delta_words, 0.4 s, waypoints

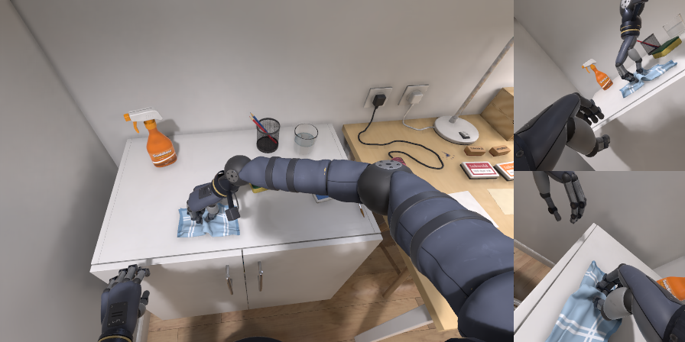R -146 662 363, -1 100 0, -100 -1 -6, 0, tips 16 43 121, 21 58 125, 4 58 124, -12 55 121, -28 57 110. L -267 649 180, -9 83 55, 14 56 -82, 31, tips 15 -24 124, 21 -70 125, 4 -70 125, -13 -70 121, -28 -72 109. Camera 1444, 0 77 63, 100 0 0

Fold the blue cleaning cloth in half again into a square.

R left 21 up 61 near 1 tipleft 4 open 1t501509497i500493498m500497500r500499500l500499500 L right 0t500500500i500500500m500500500r500500500l500500500
